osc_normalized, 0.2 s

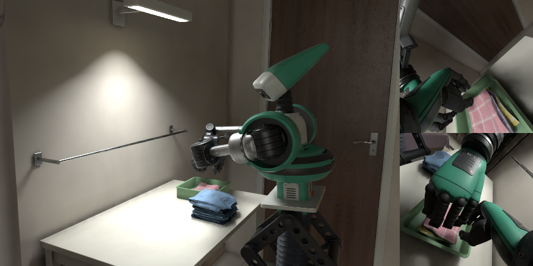R 500 -324 944, 1 1 -100, 6 100 1, 21, tips 15 29 124, 21 64 125, 4 65 125, -13 65 122, -27 67 109. L 424 -319 945, 22 -12 -97, 6 99 -11, 21, tips 15 -29 125, 21 -65 126, 4 -65 125, -12 -65 122, -28 -67 109. Base. Camera -242 1321 1414, 42 -90 -15, -91 -42 1

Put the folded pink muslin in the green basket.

[-0.006, 0.038, 0.062, 0.019, -0.001, 0.001, 0.55, 0.000, 0.000, 0.000, 0.000, 0.000, 0.000, 0.000, 0.000, 0.000, 0.000, 0.000, 0.000, 0.000, 0.000, 0.000, -0.003, 0.035, 0.058, 0.017, -0.001, 0.000, 0.56, 0.000, 0.000, 0.000, 0.000, 0.000, 0.000, 0.000, 0.000, 0.000, 0.000, 0.000, 0.000, 0.000, 0.000, 0.000, 0.000, 0.000, 0.000]
